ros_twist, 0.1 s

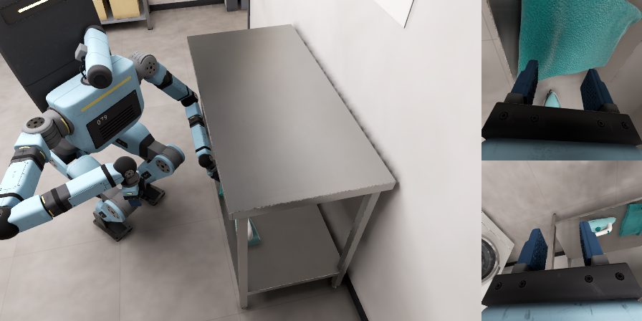R 487 -257 790, 0 0 -100, -60 80 0, 48. L 450 342 297, 40 36 -84, 63 56 54, 62. Camera 1281 -736 1887, -37 57 -73, 84 54 -1

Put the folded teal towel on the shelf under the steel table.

right_twist: {linear: {x: 0.000, y: 0.000, z: 0.000}, angular: {x: 0.00, y: 0.00, z: 0.00}}
right_gripper: {position: 0.048}
left_twist: {linear: {x: 0.048, y: -0.054, z: 0.174}, angular: {x: 0.00, y: 0.02, z: 0.49}}
left_gripper: {position: 0.088}
